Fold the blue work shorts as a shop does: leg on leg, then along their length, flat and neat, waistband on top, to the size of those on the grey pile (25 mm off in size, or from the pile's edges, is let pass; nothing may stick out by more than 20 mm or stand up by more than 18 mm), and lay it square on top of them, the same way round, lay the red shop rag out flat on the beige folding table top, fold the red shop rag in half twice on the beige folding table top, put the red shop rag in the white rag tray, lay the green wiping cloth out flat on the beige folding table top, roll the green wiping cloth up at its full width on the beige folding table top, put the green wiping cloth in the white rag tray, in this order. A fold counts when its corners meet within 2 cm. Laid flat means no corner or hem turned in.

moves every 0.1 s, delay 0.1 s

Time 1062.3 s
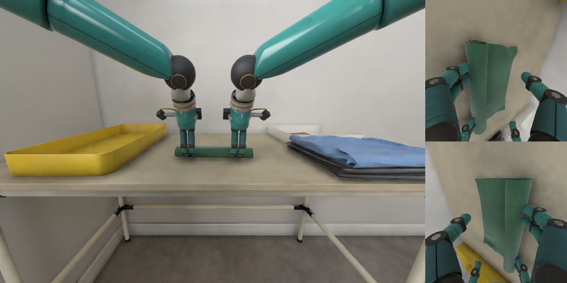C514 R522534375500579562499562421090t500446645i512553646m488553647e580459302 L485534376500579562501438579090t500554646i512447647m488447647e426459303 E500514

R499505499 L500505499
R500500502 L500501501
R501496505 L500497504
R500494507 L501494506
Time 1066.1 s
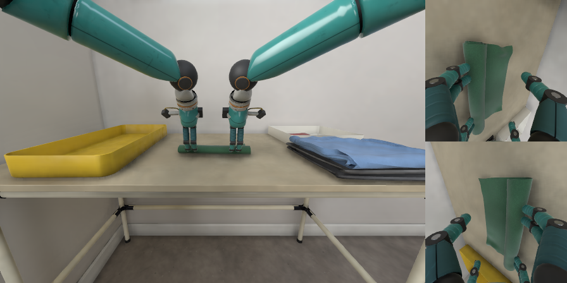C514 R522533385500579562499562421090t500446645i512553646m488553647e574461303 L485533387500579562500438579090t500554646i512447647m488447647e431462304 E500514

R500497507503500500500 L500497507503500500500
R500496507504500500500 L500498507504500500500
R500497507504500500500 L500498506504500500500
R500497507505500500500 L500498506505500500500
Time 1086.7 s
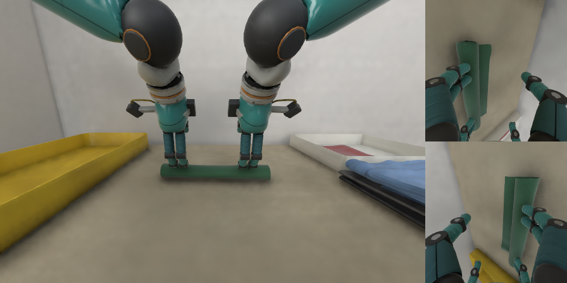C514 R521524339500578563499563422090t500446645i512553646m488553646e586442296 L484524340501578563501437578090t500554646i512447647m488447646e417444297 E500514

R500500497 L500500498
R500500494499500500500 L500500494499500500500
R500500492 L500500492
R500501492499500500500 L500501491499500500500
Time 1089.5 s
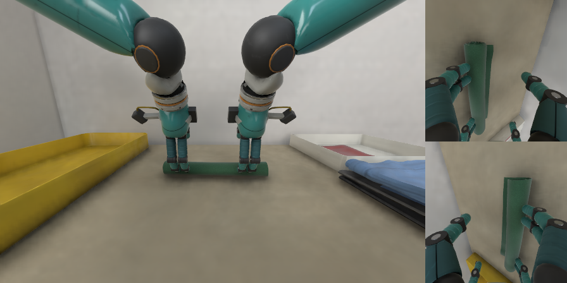C514 R522528343500580560499560420090t500446645i512553646m488553646e586445297 L484528344501581559501441581090t500554646i512447647m488447646e418446298 E500514

R500497506503500500500 L500497507503500500500
R500497507504500500500 L500497507504500500500
R500497507505500500500 L500497507505500500500
R500497507505500500500 L500497507505500500500
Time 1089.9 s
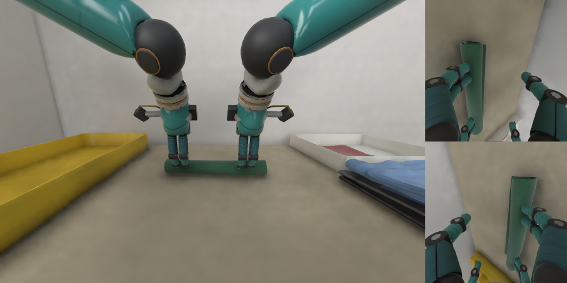C514 R522526345500577564499564423090t500446645i512553646m488553646e586445297 L484526347501577564501436577090t500554646i512447647m488447646e418446298 E500514

R500498507505500500500 L500497507505500500500
R500498508505500500500 L500498507505500500500
R500499508505500500500 L500499507505500500500
R499499507505500500500 L500500508505500500500
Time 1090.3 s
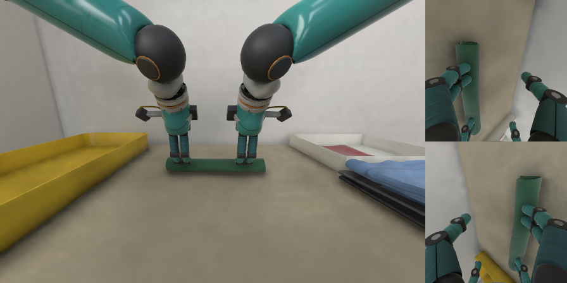C514 R522525349500572570499570428090t500446645i512553646m488553646e585446297 L484525350501572569501431572090t500554646i512447647m488447646e418447299 E500514

R499500507505500500500e496500502 L500500508505500500500e502500501
R500500506504500500500 L500499506504500500500
R501500505 L500499504
R501500503501500500500 L500500502501500500500
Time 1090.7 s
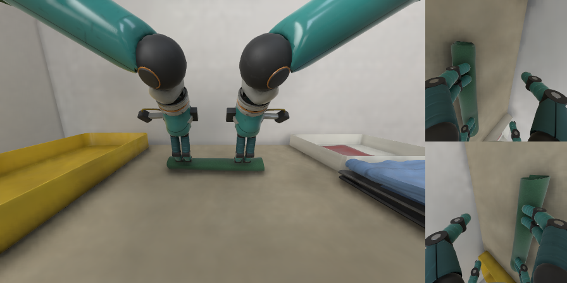C514 R521525352500567574499574433090t500446645i512553646m488553646e584447298 L484525353501568574501426568090t500554646i512447647m488447646e419448299 E500514

hold
L500500500
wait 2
R500501501 L500501501
R500502502 L500502502
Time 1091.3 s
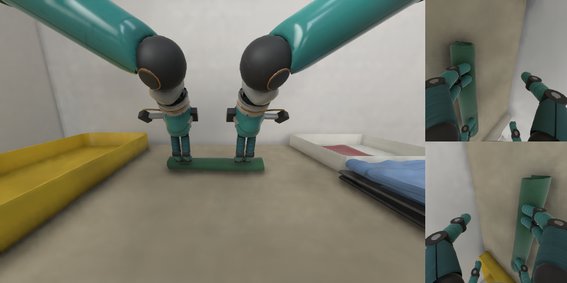C514 R522525352500567574499574433090t500446645i512553646m488553646e584447298 L484525354501567574501426567090t500554646i512447647m488447646e419448299 E500514

R500503503 L500503503
R500503503 L500503504
R500503503 L500503503
L500503502
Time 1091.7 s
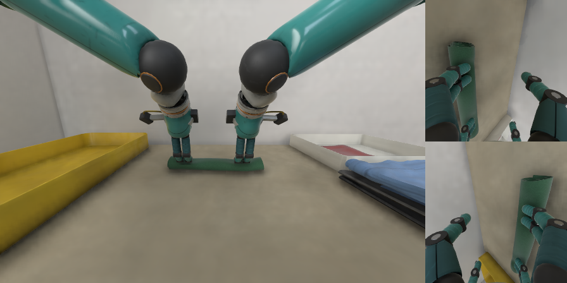C514 R522526354500567575499575433090t500446645i512553646m488553646e584448298 L484526355501567574501426567089t500554646i512448647m488447646e420449300 E500514

Lm500500501
R500499500 L500500500
R500496500 L500497500i500498500
R500494501 L500495500m500499500
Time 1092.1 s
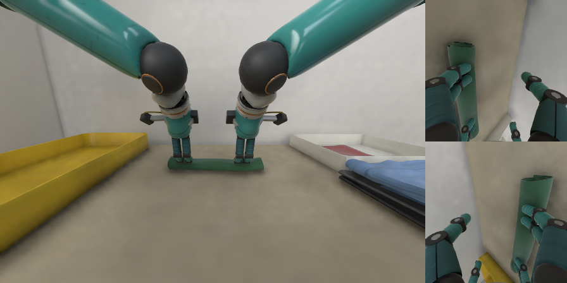C514 R522526354500567574499574433090t500446645i512553646m488553646e584448298 L484526355501567574501426567089t500554646i512448647m488448647e420449300 E500514

R500493501 L501493501i500498500
R499493500499500500500 L501492501499500500500
R499491499498500500500 L500491500498500500500
R500489498497500500500 L500490498497500500500i500501500
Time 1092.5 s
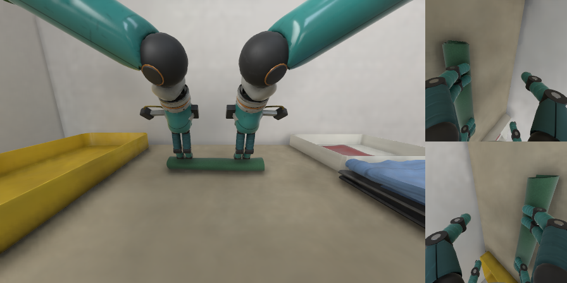C514 R521523354500568574499574432090t500446645i512553646m488553646e584446298 L484523355501568573501427568090t500554646i512447647m488447647e420447299 E500514

R501492495495500500500 L500493495495500500500
R501497492493500500500 L500496493493500500500
R500499491493500500500 L500499491493500500500
R500500491494500500500 L500500490494500500500
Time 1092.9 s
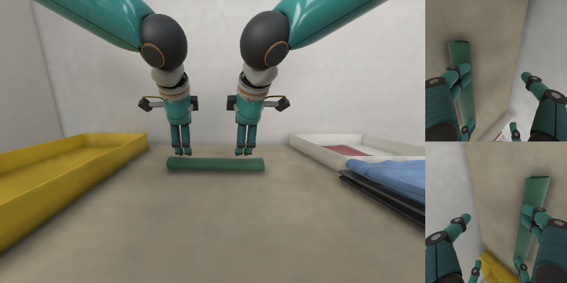C514 R522520351500573568499568427090t500446645i512553646m488553646e585443296 L484520353501574568501432574090t500554646i512447647m488447647e419444298 E500514

R500500494496500500500 L500500493
L500499498499500500500
hold
hold
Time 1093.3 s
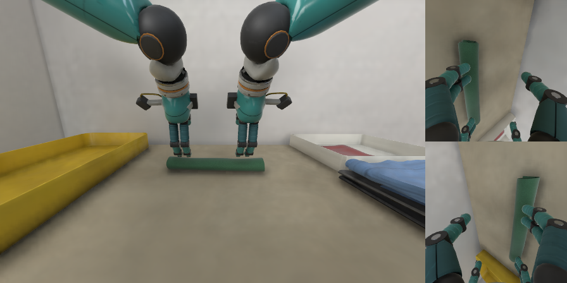C514 R522520349500577564499564423090t500446645i512553646m488553646e586441296 L484520350501577564501436577090t500554646i512447647m488447647e418443297 E500514

R500499499497500500500t500504500i500495500m500495500 L501499499496500500500t500496500i500504500m500504500
R499497497493500500500t500505500i500494500m500494500 L502497497492500500500t500495500
R499495495489500500500 L502495495489500500500i500505500m500505500
R499496495486500500500t500503500i500494500m500494500 L503496494487500500500i500505500m500505500
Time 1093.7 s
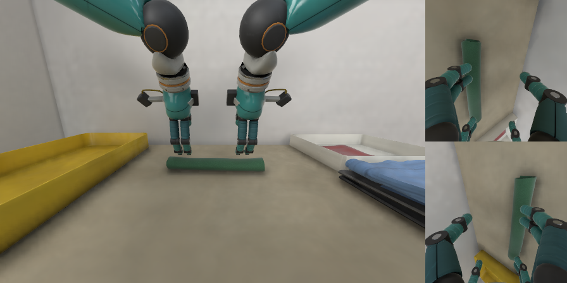C514 R521519348500581559499559419082t500449645i512548646m488549646e586440295 L485519349501582558501442582083t500550646i512450647m488450647e418442297 E500514

R499497495485500500500i500496500 L503497494485500500500i500505500m500505500
R499498497485500500500t500502500 L503498496485500501500t500498500m500505500
R500500498485500500500t500503500 L502499498485500501500t500497500m500503500e508499502
R501501499485500500500t500504500e494502503 L501501500485500500500t500497500
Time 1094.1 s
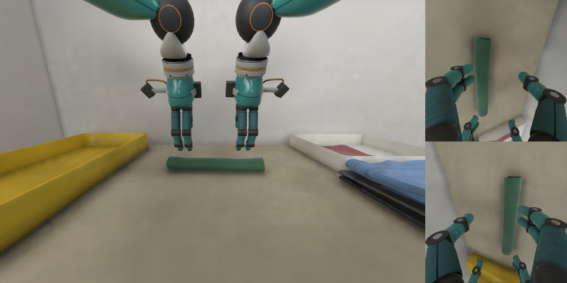C514 R521518346500592539499539408076t500452645i512544646m488545646e585439295 L486519347500592539501461592076t500548646i512455647m488455647e420440297 E500514

R501503501485500500500t500502500i500497500m500497500 L501503501485500500500t500499500i500502500m500501500
R500505502485500500500t500502500i500500501m500499500 L501505502485500500500t500496500i500505500m500505500
R501511501485500500500 L500511501485500500500t500499500i500501500m500501500
R501508502486500500500i500501500 L501509502486500500500t500496500i500503500m500503500
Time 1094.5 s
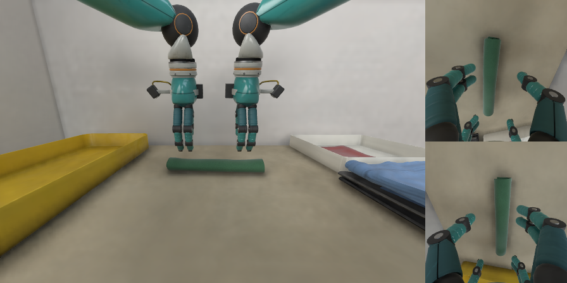C514 R521521345500599517499517401072t500454645i512543647m488543646e582442297 L486521347500599516501484599071t500545646i512458647m488458647e424443299 E500514

R501508501488500500500 L501508501488500500500t500501500i500498500m500498500
R501507501491500500500 L500507501491500500500
R500505500 Lt500501500
hold
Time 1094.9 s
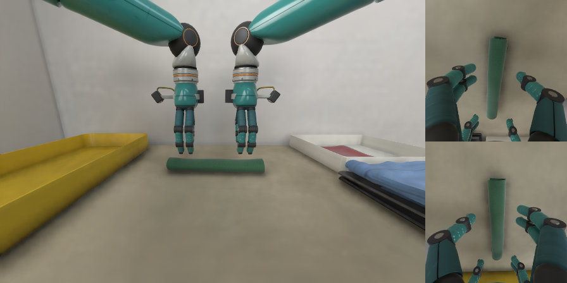C514 R522524346500600500499500400071t500455645i512544647m488543646e578448299 L487525347500600500501500600071t500545646i512457647m488457647e429449302 E500514

R500500500
hold
hold
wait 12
R500505500 L500506500
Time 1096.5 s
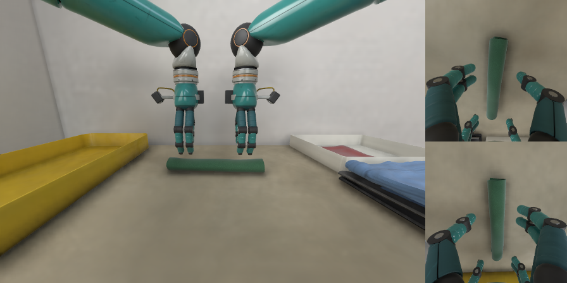C514 R522525346500600501499501400071t500455645i512544647m488543646e578449300 L487525347500600500501500600072t500545646i512456647m488457647e429450302 E500514

R500510500 L500511499
R500516500 L500515499
R500518499e497505502 L500517500
R500517499 L500517500
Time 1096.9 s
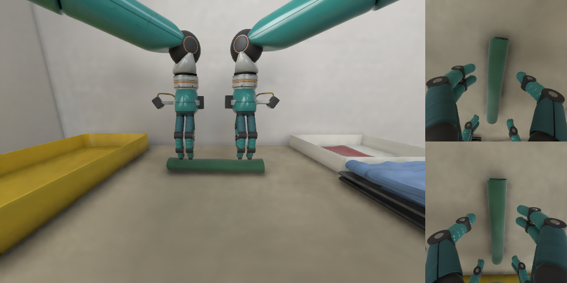C514 R522529346500600501499501400071t500455645i512544646m488543646e578451300 L487529346500600500501500600072t500545646i512456647m488457647e429452302 E500514

R500514499 L500515500
R501512500 L500512500e502503501
R501511500 L499511499
R501510500 L500509499
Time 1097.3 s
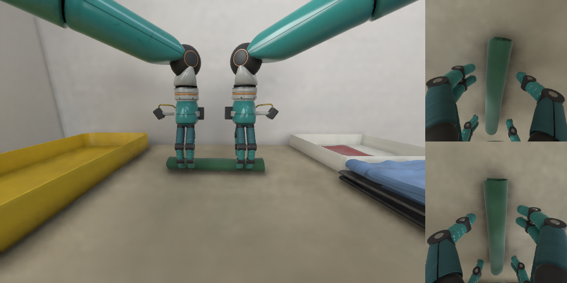C514 R522535345500600501499501400071t500455645i512544646m488543646e577453301 L487535346500600500501500600072t500545646i512456647m488457647e430455303 E500514

R500509499 L500508500
R500507500 L500507500
R500504500 L500504500
hold
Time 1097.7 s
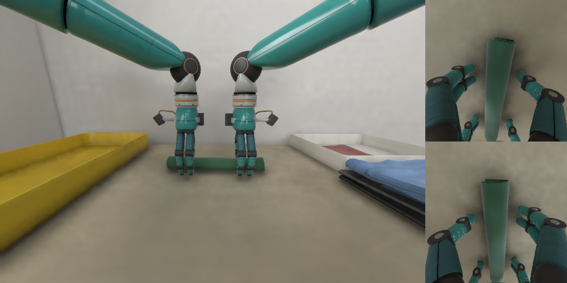C514 R522538345500600501499501400071t500455645i512544646m488543646e577455301 L486538346500600500501500600072t500545646i512456647m488457647e430456303 E500514

hold
L500500500
hold
Rt500504500i500496500m500495500 Lt500496500i500504500m500504500
Rt500512500i500488500m500488500 Lt500488500i500512500m500512500
Rt500512500i500488500m500488500 Lt500488500
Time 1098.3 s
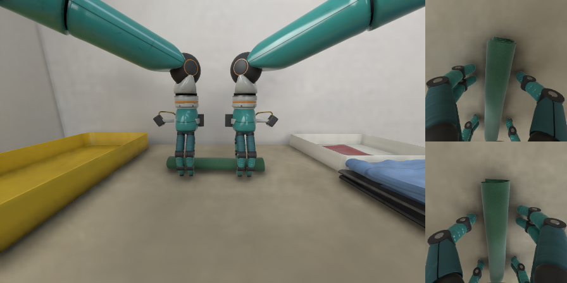C514 R522539345500600501499501400068t500457645i512542646m488541646e577455301 L486539346500600500501500600069t500543646i512458647m488458647e430456303 E500514

Rt500512500i500488500m500488500 Lt500488500i500512500m500512500
Rt500512500i500488500m500488500 Lt500488500i500512500m500512500
Rt500512500i500488500m500488500 Lt500488500i500512500m500512500
Rt500508500i500492500m500493500 Lt500497500i500501500m500501500
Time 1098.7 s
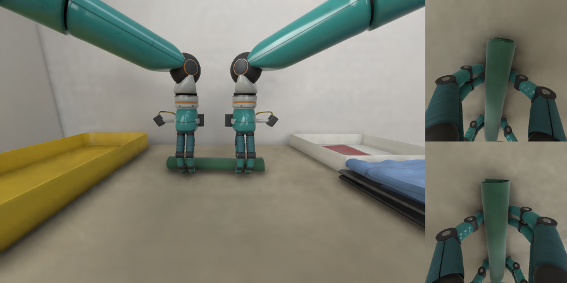C514 R522539345500600501499501400038t500472646i512528647m488527646e577455301 L486539346500600500501500600039t500528646i512473647m488473647e430456303 E500514

Rt500504499i500497500 Lt500495499i500504499m500504499
Rt500508497i500494498m500494498 Lt500491497i500508498m500508498
Rt500511496i500491497m500491497 Lt500487496i500511497m500511497
Ri500492498m500492498
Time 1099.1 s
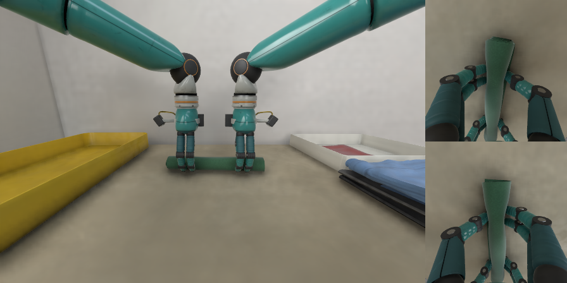C514 R522539345500600501499501400022t500481644i512520646m488520646e577455301 L486539346500600500501500600023t500520644i512480646m488480646e430456303 E500514

Ri500494499 Lt500493499i500506499m500506499
Rt500505499m500496499 Lt500496499m500504499
Ri500496499m500496499 Lt500496499i500505499m500505499
Ri500496499 Lt500497499i500504499m500504499
Rt500504499 Lt500499500i500502500m500502500
Rt500502500i500497500m500497500 Lt500501501i500501501m500501501
Rt500501500i500498500m500498500 Lt500501501i500500501m500500501
Rt500500501i500499500m500499500 Lt500501501
Rt500500501m500500501
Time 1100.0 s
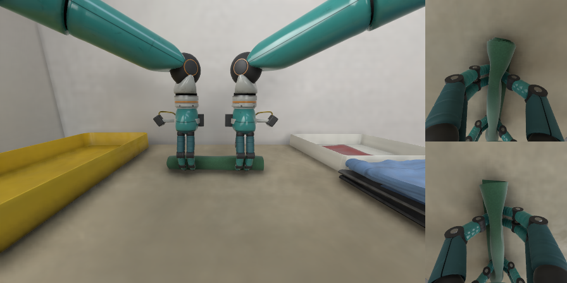C514 R522539345500600501499501400013t500485644i512516646m488516645e577455301 L486539346500600500501500600014t500515644i512484646m488484646e430456303 E500514

Rt500499501i500500501
hold
Lt500501500
hold
Li500499500
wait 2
Lm500499500
hold
R500499500 L500499500
R500498500 L500498500
R500496500 L500496500
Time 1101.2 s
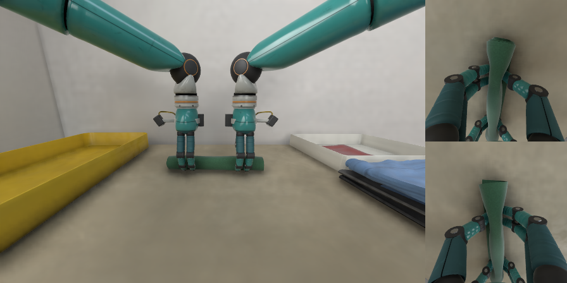C514 R522539345500600501499501400016t500484645i512517647m488517647e577455301 L486539346500600500501500600017t500517645i512483646m488483646e430456303 E500514

R500494501 L499494500
R500493501 L499492500
R500492500 L500492500
R500490499 L500491500
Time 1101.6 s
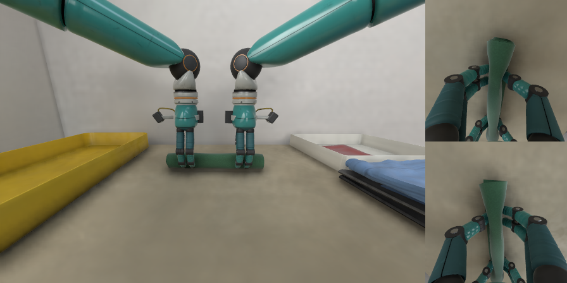C514 R522536345500600501499501400016t500484645i512517647m488516647e578454301 L486536346500600500501500600017t500517645i512483646m488483646e429455303 E500514

R500489500 L500489500
R500488501 L500487501
R500486502e498491499 L500486502
R500484503 L500485502
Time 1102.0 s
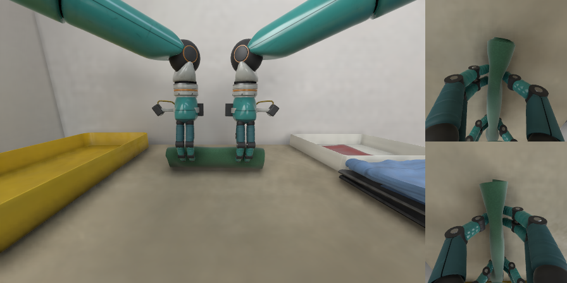C514 R522532345500600501499501400016t500484645i512517647m488516647e578452301 L486531346500600500501500600017t500517645i512483646m488483646e429453303 E500514

R499484503499500500500 L500485502
R499485503 L500485502e501490498
R499485503 L500484502
R500484503 L500484502
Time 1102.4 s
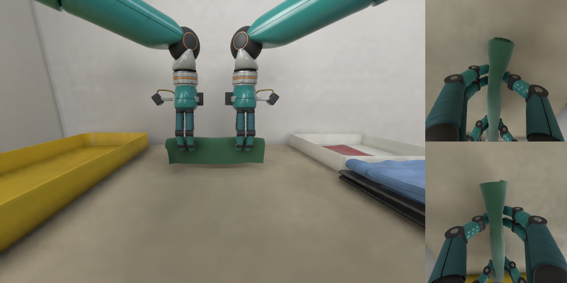C514 R522525347500600500499500400016t500484645i512516647m488516647e577448300 L486525347500600500501500600017t500517645i512483646m488483646e429450302 E500514

R500484504 L500484503
R500485504 L500484504
R499485503 L500484504
R500487503e497491498 L500486502
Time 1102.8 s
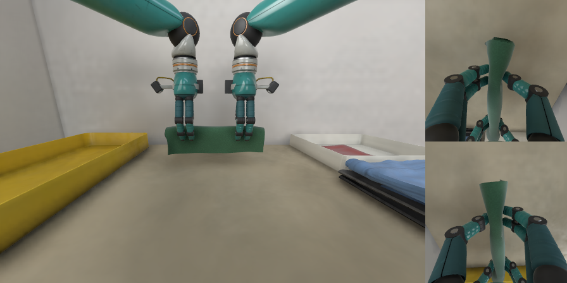C514 R522518348500600500499500400016t500484645i512516647m488516647e577446300 L486518349500600500501500600017t500517645i512483646m488483646e429447301 E500514

R500490502 L500490501
R500494502 L500495501
L500501500
hold
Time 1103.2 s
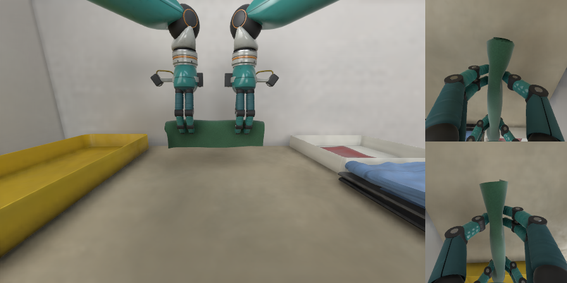C514 R522515349500600500499500400016t500484645i512516647m488516647e576445299 L486514349500600500501500600017t500517645i512483646m488483646e430446301 E500514

hold
hold
hold
hold
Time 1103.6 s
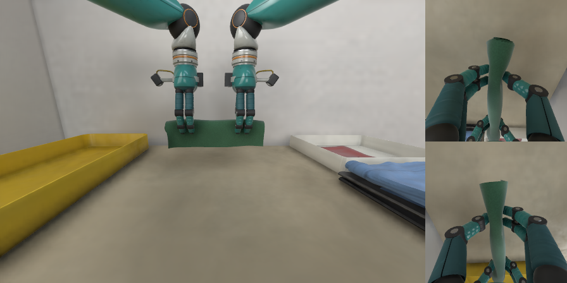C514 R522514349500600500499500400016t500484645i512516647m488516647e576444299 L486514349500600500501500600017t500517645i512483646m488483646e430445301 E500514

hold
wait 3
B500497500
B500494500
B500491500
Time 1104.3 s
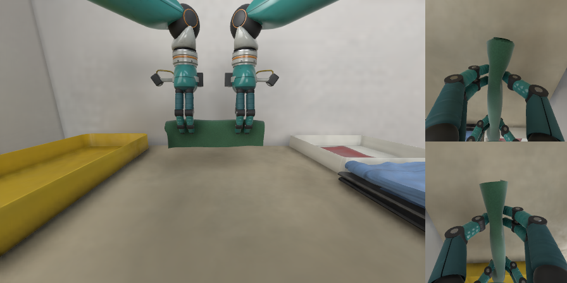C514 R522514349500600500499500400016t500484645i512516647m488516647e576444299 L486514349500600500501500600017t500517645i512483646m488483646e430445301 E500514

B500487500
B500483500
B500480500
B500478500
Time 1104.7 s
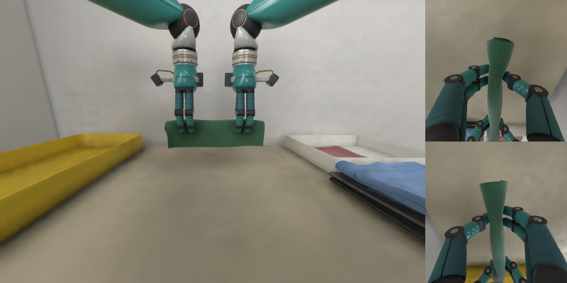C514 R520515351500600500500500400016t500484645i512516647m488516647e574445302 L485515351500600500500500600017t500517645i512483646m488483646e428446302 E500514

B500475500
B500473500
B500471499
B500468499
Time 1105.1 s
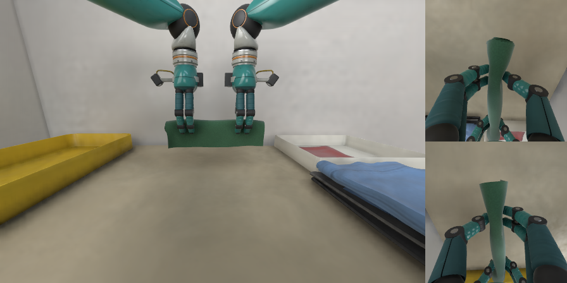C514 R519514349500600500500500400016t500484645i512516647m488516647e572444299 L484514349500600500501500600017t500517645i512483646m488483646e426445300 E500514

B500466500
B500465500
B500464500
B500463500
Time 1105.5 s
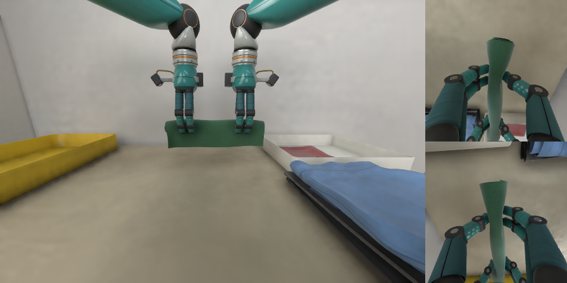C514 R523514351500600500500500400016t500484645i512516647m488516647e575444301 L487514351500600500501500600017t500517645i512483646m488483646e429445302 E500514

B500462500
B500462499
B500462499
B500462500
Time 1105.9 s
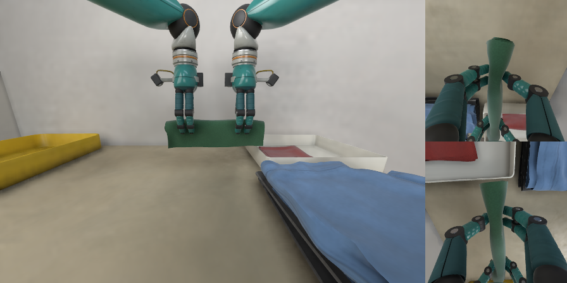C514 R523516350500600500500500400016t500484645i512516647m488516647e575446300 L487516350500600500500500600017t500517645i512483646m488483646e429447301 E500514

B500463500
B500464500
B500465500
B500467500
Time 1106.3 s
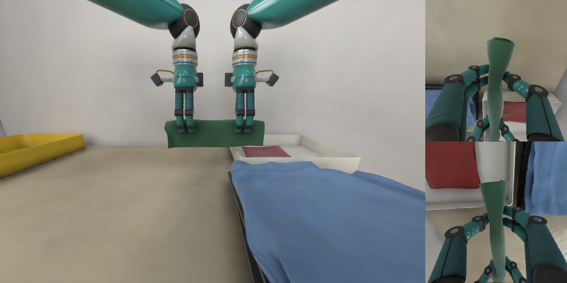C515 R521516349500600500500500400016t500484645i512516647m488516647e573446299 L485516349500600500501500600017t500517645i512483646m488483646e427447301 E500514

B500469500
B500471500
B500473499
B500475499
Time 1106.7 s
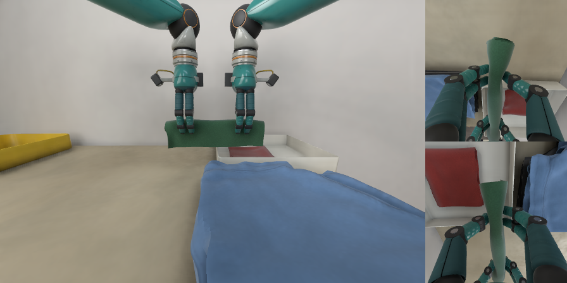C513 R522514353500600500501500400016t500484645i512516647m488516647e576444304 L487514352500600500500500600017t500517645i512483646m488483646e430445303 E500514

B500478500
B500482500
B500485500
B500488500
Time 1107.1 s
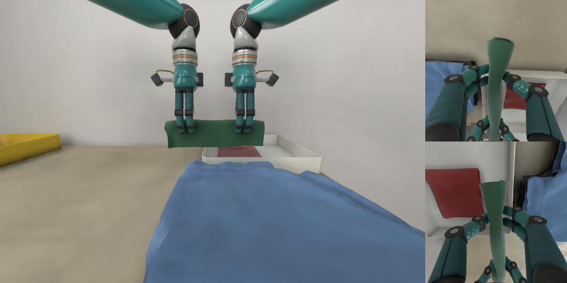C514 R522514349499600500501500400016t500484645i512516647m488516647e576444300 L487514349500600500499500600017t500517645i512483646m488483646e430445299 E500514

B500492500
B500495500
hold
hold
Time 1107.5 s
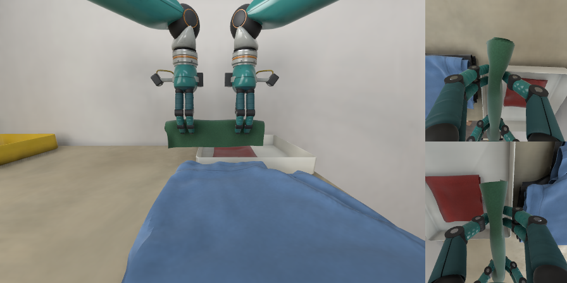C514 R519516346500600500499500400016t500484645i512516647m488516647e573446296 L484516346500600500501500600017t500517645i512483646m488483646e427447297 E500514

R501500500 L501500500
R506500502 L507500502
R513500503 L514500503
R519500505 L520500504
